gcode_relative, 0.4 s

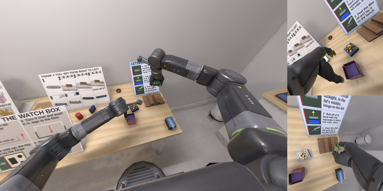R 519 -165 216, -33 27 -91, 69 -58 -42, 0, tips 33 78 95, 29 110 121, 5 41 64, -10 38 59, -22 37 55. L 453 37 107, 1 0 -100, -99 -11 -1, 85, tips 15 4 125, 23 -96 126, 6 -97 125, -10 -40 66, -22 -39 60. Base. Camera 71 -17 654, 67 -13 -73, -20 -98 0

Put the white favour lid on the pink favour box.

T1 G91 G1 X0.1 Y0.5 Z0.0
T2 G91 G1 X56.4 Y73.6 Z0.5 A-0.1 B0.1 C14.9 S85.0
